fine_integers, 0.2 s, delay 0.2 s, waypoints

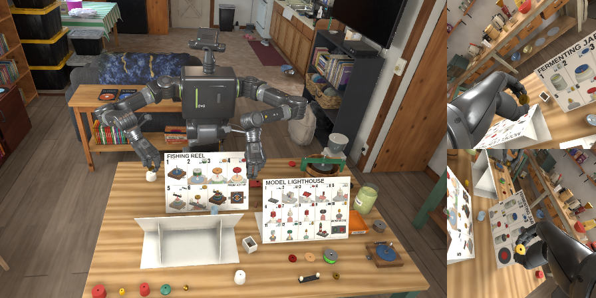R 496 -279 349, 1 1 -100, 67 75 2, 18, tips 15 29 124, 24 60 125, 6 63 126, -10 43 56, -22 42 51. L 572 120 355, 2 1 -100, -100 -5 -2, 19, tips 15 -29 124, 23 -63 125, 6 -62 125, -10 -42 56, -22 -42 51. Base. Camera 1497 -161 1161, -80 14 -58, 13 99 6
49596,-27948,34887,11168,29307,236,1787,1503,2859,12442,2374,5971,12549,616,6320,12578,-992,4297,5612,-2196,4218,5076,57213,12036,35513,-22683,21525,-113,1906,1547,-2861,12371,2335,-6314,12495,589,-6219,12499,-1048,-4221,5580,-2210,-4187,5095,0,0,0

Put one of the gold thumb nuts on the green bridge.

49563,-28029,34874,11340,29250,268,295,1504,4353,12041,2283,5499,12380,556,5432,12217,-1014,4239,5599,-2146,4178,5109,57244,11914,35482,-22769,21431,-150,477,1591,-4126,12047,2249,-5701,12293,597,-5650,12263,-1048,-4321,5580,-2152,-4146,5130,-955,2415,-1
